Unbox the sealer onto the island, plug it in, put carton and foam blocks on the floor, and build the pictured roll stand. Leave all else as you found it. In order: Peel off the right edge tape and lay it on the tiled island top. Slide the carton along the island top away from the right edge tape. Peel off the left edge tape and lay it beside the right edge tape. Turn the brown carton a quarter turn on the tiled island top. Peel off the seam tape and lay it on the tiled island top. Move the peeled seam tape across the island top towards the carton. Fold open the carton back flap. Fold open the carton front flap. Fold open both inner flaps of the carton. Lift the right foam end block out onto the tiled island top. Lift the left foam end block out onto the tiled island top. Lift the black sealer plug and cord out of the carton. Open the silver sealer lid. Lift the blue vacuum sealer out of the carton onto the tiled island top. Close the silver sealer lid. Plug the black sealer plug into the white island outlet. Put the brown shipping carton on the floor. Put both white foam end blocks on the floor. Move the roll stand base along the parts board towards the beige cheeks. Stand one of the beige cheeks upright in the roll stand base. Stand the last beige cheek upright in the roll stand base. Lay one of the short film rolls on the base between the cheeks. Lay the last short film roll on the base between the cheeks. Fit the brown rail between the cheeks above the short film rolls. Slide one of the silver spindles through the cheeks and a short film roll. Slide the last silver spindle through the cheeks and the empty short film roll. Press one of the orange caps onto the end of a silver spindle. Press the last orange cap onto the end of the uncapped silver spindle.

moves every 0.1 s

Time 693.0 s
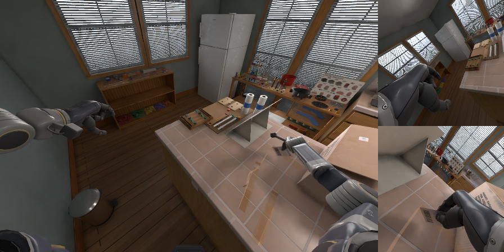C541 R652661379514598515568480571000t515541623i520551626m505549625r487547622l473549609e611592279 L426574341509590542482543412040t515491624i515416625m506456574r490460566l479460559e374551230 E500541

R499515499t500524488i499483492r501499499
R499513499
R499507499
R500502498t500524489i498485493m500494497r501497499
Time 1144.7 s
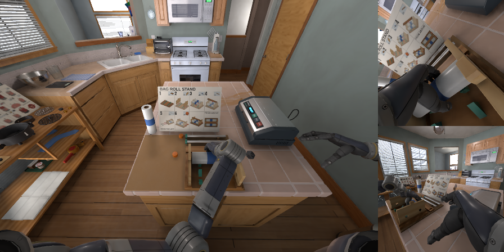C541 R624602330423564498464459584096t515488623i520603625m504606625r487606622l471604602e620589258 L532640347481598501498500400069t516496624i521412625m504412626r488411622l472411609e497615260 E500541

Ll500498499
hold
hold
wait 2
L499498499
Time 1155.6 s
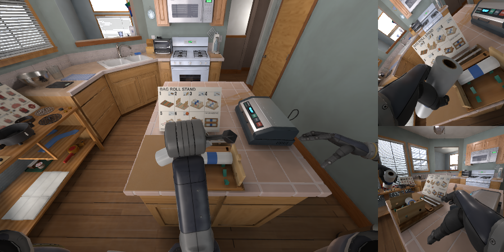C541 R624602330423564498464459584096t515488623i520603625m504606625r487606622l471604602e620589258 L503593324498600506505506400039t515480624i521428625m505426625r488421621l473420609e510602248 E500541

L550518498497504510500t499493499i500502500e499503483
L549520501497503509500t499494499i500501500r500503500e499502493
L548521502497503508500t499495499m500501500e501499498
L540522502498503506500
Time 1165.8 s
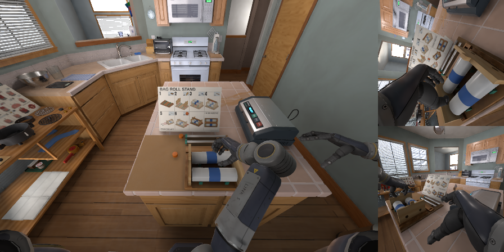C541 R624603330423564498464459584096t515488623i520603625m504606625r487606622l471604602e620589258 L532609329452587508492505400035t515479624i521430625m504427626r488429622l472427609e509603247 E500541

L499483502t500497500m500505500l500504500
Lt500501500i500501500m500501500
L499499498t501489498i500506499m500505499
Lt500499500i500501500m500501500
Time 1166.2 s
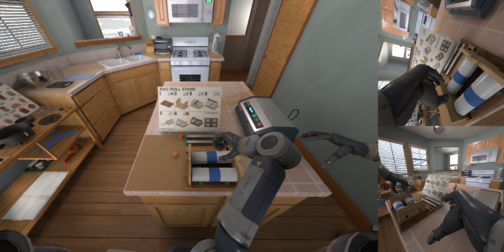C541 R624602330423564498464459584096t515488623i520603625m504606625r487606622l471604602e620589258 L532605330452587509491505400026t515474624i521434625m504431625r488432622l472430609e511600248 E500541

Lt501490498i500505499m500503499
L500499501500500499500t500503500i500497500m500500501
L503497504501501497500m500500501
L508493509502502495500t500505501m500499500e500498512
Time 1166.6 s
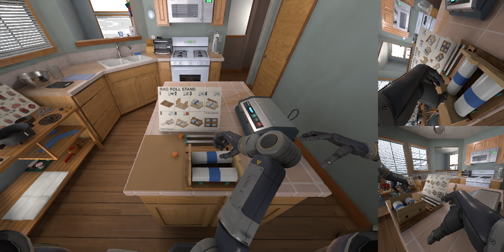C541 R624602330423564498464459584096t515488623i520603625m504606625r487606622l471604602e620589258 L533604330453588509491505401021t515470623i521435625m504433626r488432622l472430609e511600249 E500541

L512489514503502492500e499498521
L514487519503503490500e498496525
L516484522504504489500e496495529
L517482524504504488500e494494533
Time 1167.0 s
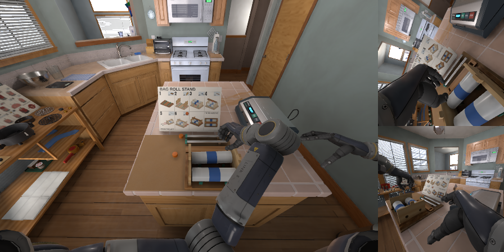C541 R624602330423564498464459584096t515488623i520603625m504606625r487606622l471604602e620589258 L541599339467593515488512401026t515473624i521433625m504432625r488432622l472430609e510599259 E500541

L516482526504504488500e491494537
L514483528504505488500e488493540
L512485529503505489500e484492541
L508489529501504490500e480491542
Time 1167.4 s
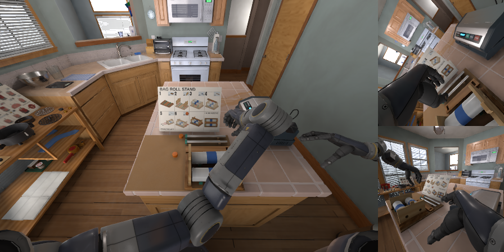C541 R624603330423564498464459584096t515488623i520603625m504606625r487606622l471604602e620589258 L549592352484596522484519403026t515473624i521432625m504432625r488432622l472430609e505596277 E500541

L502495529500503492500e476491542
L496501529498502493500e472490541
L490507529497501494500e468491538
L483511528496499495500e467491534
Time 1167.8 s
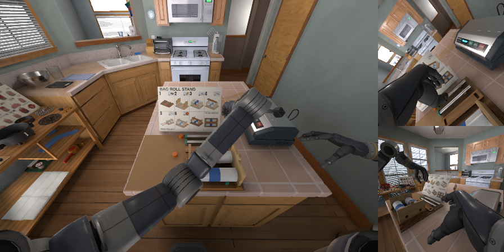C541 R624602329423564498464459584096t515488623i520603625m504606625r487606622l471604602e620589257 L549591364493598520483519403026t515473624i521432625m504432625r488432622l472430609e492592294 E500541

L477515526494497496500e466490530
L473518525493496496500e467490527
L471519522493495497500e468491522
L470518519493495498500e471490518
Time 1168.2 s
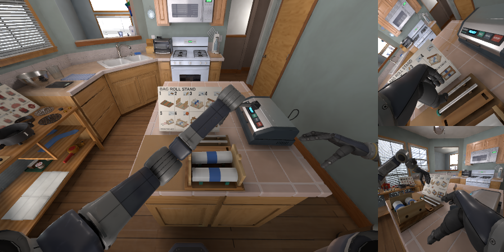C541 R624602329423564498464459584096t515488623i520603625m504606625r487606622l471604602e620589257 L538600377498600510490509401026t515473624i521432625m504432625r488432622l472430609e477588306 E500541

L472516516494495498500e475491514
L475514512495495498500e480494510
L480510508496496498500e485495507
L486506504497497499500e491496504
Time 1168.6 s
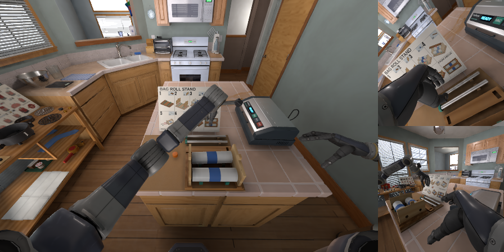C541 R624602329423564498464459584096t515488623i520603625m504606625r487606622l471604602e620589257 L528606382499600502496502400026t515473624i521432625m504432625r488432622l472430609e468585311 E500541

L492503501e497497502
hold
hold
hold
hold
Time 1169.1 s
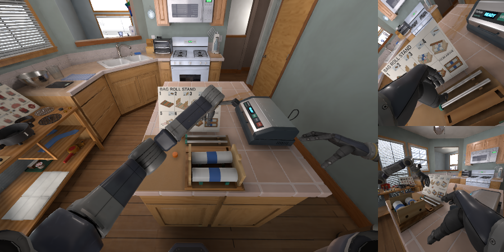C541 R624603329423564498464459584096t515488623i520603625m504606625r487606622l471604602e620589257 L526608383500600500498500400026t515473624i521432625m504432625r488432622l472430609e466585311 E500541

hold
L498498499
hold
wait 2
L501503487
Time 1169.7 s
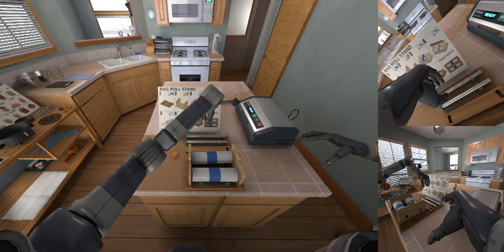C541 R624603329423564498464459584096t515488623i520603625m504606625r487606622l471604602e620589257 L525608384500600500498500400026t515473624i521432625m504432625r488432622l472430609e466585312 E500541

L503506475500499500500
L505510465
L508512457
L509513452
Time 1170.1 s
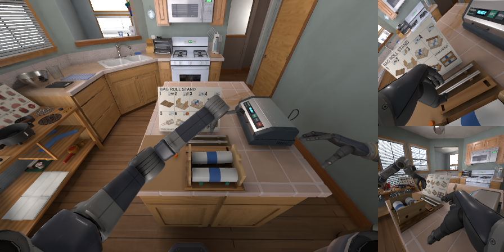C541 R624603329423564498464459584096t515488623i520603625m504606625r487606622l471604602e620589257 L528612369500600500499500400026t515473624i521432625m504432625r488432622l472430609e464594308 E500541

L509514452
L507517458500499500500e499518490
L505520465
L502522475
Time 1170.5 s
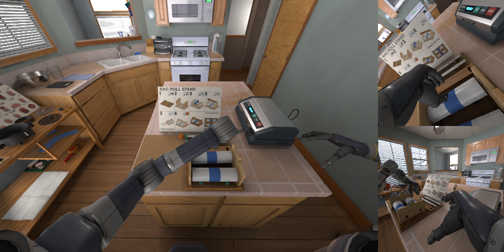C541 R624602329423564498464459584096t515488623i520603625m504606625r487606622l471604602e620589258 L532620351500600501500501400026t515473624i521432625m504432625r488432622l472430609e463603303 E500541

L500523484
L499519493
L499513497
L499506499
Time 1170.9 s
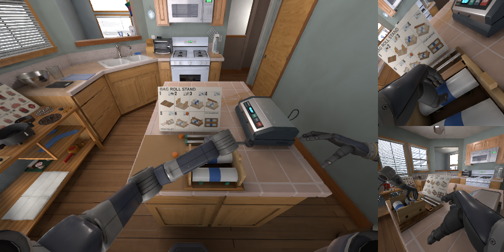C541 R624602329423564498464459584096t515488623i520603625m504606625r487606622l471604602e620589258 L532628347500600500500500400026t515473624i521432625m504432625r488432622l472430609e462609300 E500541

hold
hold
hold
L499500499
L499502499
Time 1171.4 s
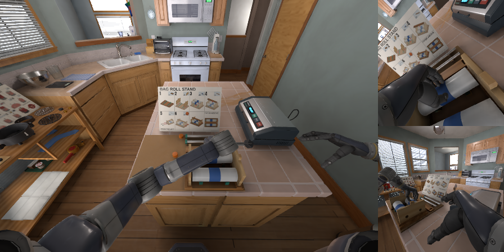C541 R624602329423564498464459584096t515488623i520603625m504606625r487606622l471604602e620589258 L532629347500600500500500400026t515473624i521432625m504432625r488432622l472430609e462609300 E500541

L498503499
L498502499
L499502499
L499502499
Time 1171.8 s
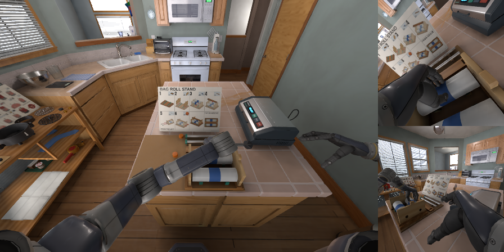C541 R624602329423564498464459584096t515488623i520603625m504606625r487606622l471604602e620589258 L532630347500600500500500400026t515474624i521432625m504432625r488432622l472430609e462609299 E500541

hold
L498502498
hold
L497502499
Lm500501501
L497502498
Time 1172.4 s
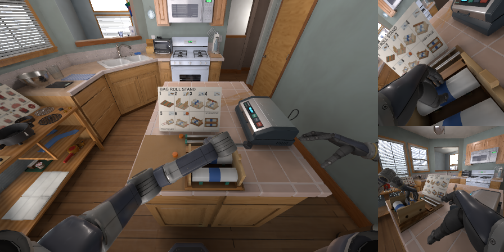C541 R624603330423564498464459584096t515488623i520603625m504606625r487606622l471604602e620589258 L532630347500600501500501400027t516474624i521432625m504432625r488432622l472430609e461610299 E500541

L496502498t499500501
Lm500502500
L496502499t499500500
L496503498
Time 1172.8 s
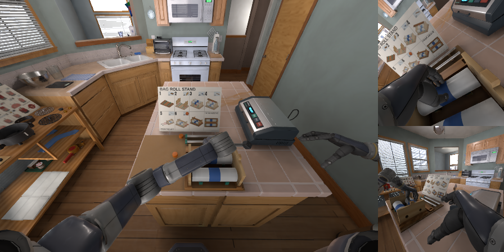C541 R624602330423564498464459584096t515488623i520603625m504606625r487606622l471604602e620589258 L531630347500600501500501400027t516474625i521432625m504432626r488432622l472430609e461610299 E500541

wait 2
Lt498499499
Lt498498499
Lm500502500
Lt500498500r500502500l500502500
Lt501493499i500502500m500503499r500505500l500505500
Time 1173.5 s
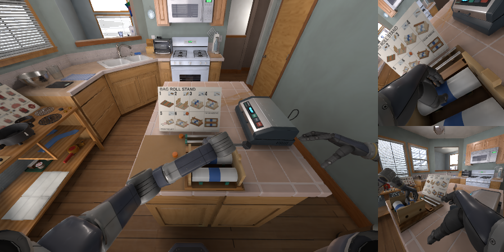C541 R624602330423564498464459584096t515488623i520603625m504606625r487606622l471604602e620589258 L531630347500600501500501400027t514474624i521433625m504432625r488433622l472432609e460610299 E500541

L498496499
L498490499
L497488507t501495499i500502500m500501500r500496500l500496500
L496490520t500505501i500498501m500498501
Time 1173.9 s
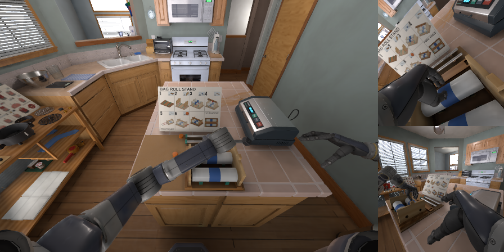C541 R624602329423564498464459584096t515488623i520603625m504606625r487606622l471604602e620589258 L530627349500600500500500400018t515468623i521435625m504435625r488436622l472434609e461608300 E500541

L494497532i500498500
L495501523i500498500
L497501507
hold
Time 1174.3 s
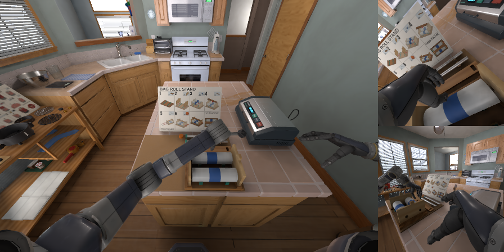C541 R624602329423564498464459584096t515488623i520603625m504606625r487606622l471604602e620589257 L529627358500600500500500400025t515473624i521433625m504433626r488432622l472431609e461606302 E500541

hold
L497502512
L495506527
L493509540500501500500
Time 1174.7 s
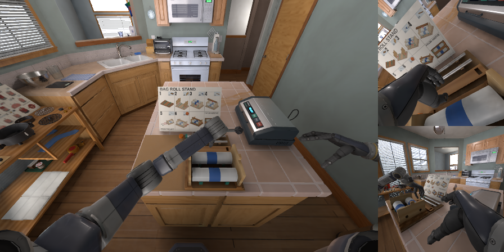C541 R624602329423564498464459584096t515488623i520603625m504606625r487606622l471604602e620589258 L528629366500600500500500400026t515473624i521433625m504433626r488432622l472431609e461604304 E500541

L492510547
L493509541
L495506530
L497503515501501499500
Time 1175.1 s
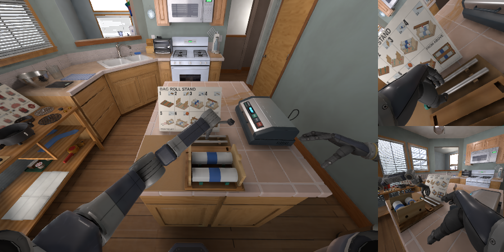C541 R624602329423564498464459584096t515488623i520603625m504606625r487606622l471604602e620589257 L526632382499600499499499400026t515473624i521433625m504433626r488432622l472431609e465597306 E500541

L498500504
hold
hold
hold
L499505498
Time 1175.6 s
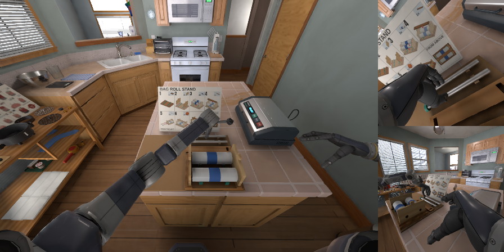C541 R624602329423564498464459584096t515488623i520603625m504606625r487606622l471604602e620589257 L525633383500600500498500400026t515473624i521433625m504433626r488432622l472431609e465597307 E500541

L499512498
L499518498
L499521498
L499519499
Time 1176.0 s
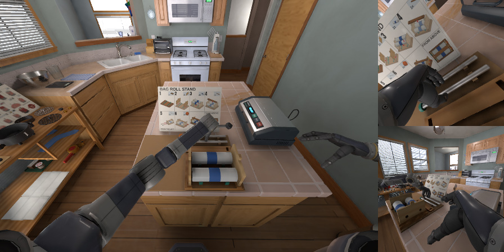C541 R624602329423564498464459584096t515488623i520603625m504606625r487606622l471604602e620589257 L526639383500600500498500400026t515473624i521433625m504433626r488432622l472431609e464600305 E500541

L498516499
L499513498
L499511498
hold
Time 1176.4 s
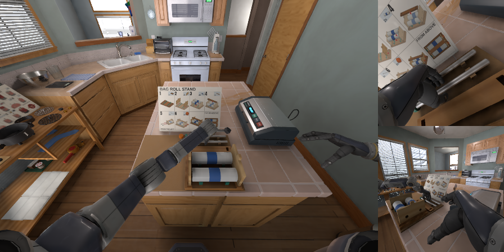C541 R624602329423564498464459584096t515488623i520603625m504606625r487606622l471604602e620589257 L525647383500600500498500400026t515473624i521433625m504433626r488432622l472431609e465602304 E500541

L499501499
L499499499
Lt500495500i500505500m500506500r500506500l500505500
hold
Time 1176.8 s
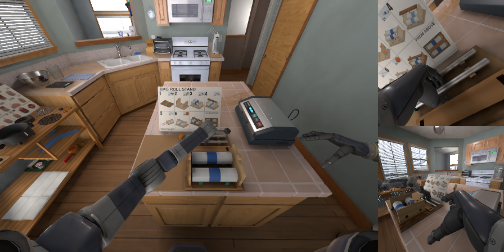C541 R624602329423564498464459584096t515488623i520603625m504606625r487606622l471604602e620589257 L525647383500600500498500400020t515471624i521435625m504436626r488436622l472433609e465602304 E500541

Lt500495500i500505500m500506500r500506500l501505500
Lt500496500i500505500m500506500r500506500l501505500
Lt500496500i500505500m500506500r500506500l500505500
Lt500501500i500505500m500501499r500506499l500505500
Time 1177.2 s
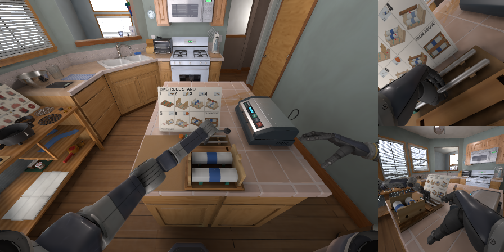C541 R624602329423564498464459584096t515488623i520603625m504606625r487606622l471604602e620589257 L525647383500600500498500400013t515469625i521441626m504441626r487442622l472440609e465602304 E500541

Lt500498500i500501500m500502499r500502499l500506500
Lt501489497i500503499m500503499r500502499
Lt501481494i500506497m500505498
Lt502478492i500509496m500507497
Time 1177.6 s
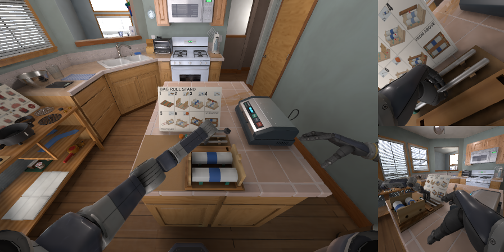C541 R624602329423564498464459584096t515488623i520603625m504606625r487606622l471604602e620589257 L525647383500600500498500400011t515468625i521442625m504442626r487443622l472445609e465602304 E500541

Lr501503499
Lt501480493
hold
hold
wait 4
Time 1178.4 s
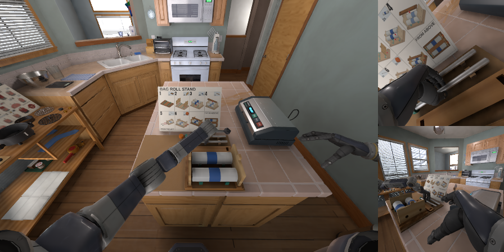C541 R624602329423564498464459584096t515488623i520603625m504606625r487606622l471604602e620589257 L525647383500600500498500400011t515468624i522442625m504442626r488443622l473445609e465602304 E500541

L499491499
L498482499e498492505
L492475497
R497499499500501499500t500506501i501498500m500496500r500496499l501497502 L482473495500499500500
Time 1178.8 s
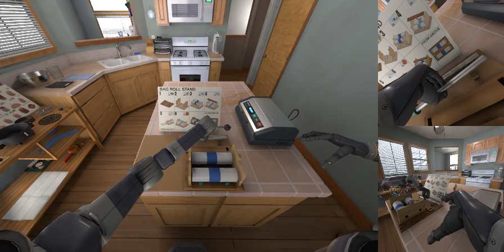C541 R624603329423564498464459584096t515488623i520603625m504606625r487606622l471604602e620589257 L524641383500600500498500400011t516467624i522441625m504442626r488444622l473445609e462601305 E500541

R489497503499503495500t500514501i501490500m500488500r500489499l501492505 L467478491
R479495508497506490500t500515501m500488500r500489500 L453486488
R469494513496509485500i500493499m500488500r500488500l500494503 L447491487
R463492516496512482500i500491500m500488500r500488500l500492503 L447494488
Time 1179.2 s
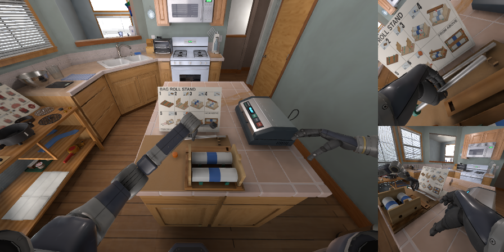C541 R615602335436577502467470590071t515505627i521591626m504591625r487591622l472595607e619594250 L503634378501600501499501400011t516467624i522441625m504442626r488444622l473445609e449608302 E500541

R461492518495513481500i500489500m500488500r500488500l500491503e501501484 L447497488e466516486
R460493519495513480500t500502498i500490500m500495500r500495500l500491502e505492491 L447499488e466515484
R459493519495513480500t500509500i500497500m500495500r500495500l500493500e507485499 L446499488e470514481
R458493520495514480500t500505500i500498499m500498499l500495500 L446499488i499510497m501508497r500501499e473513479
